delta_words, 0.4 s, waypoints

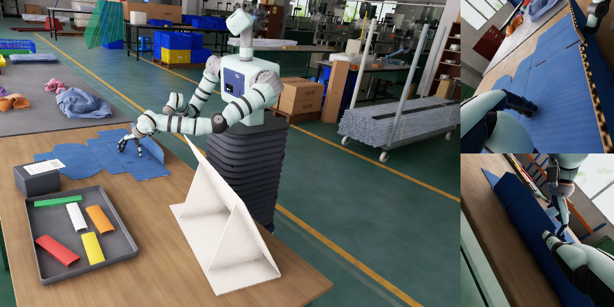R -288 629 1557, -9 99 -12, -55 -15 -82, 24, tips 47 87 63, 22 118 85, 3 130 83. L -383 649 1379, -2 100 1, 94 2 -34, 81, tips 13 8 103, 18 -89 104, 4 -90 105. Base. Camera 1462, 4 40 91, 100 -10 0

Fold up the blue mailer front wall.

R right 16 down 4 away 11 tipaway 0 open 1t500500500i500502497m499500502 L right 1 down 5 tipaway 0 close 10t501496501m500506502 B500500500
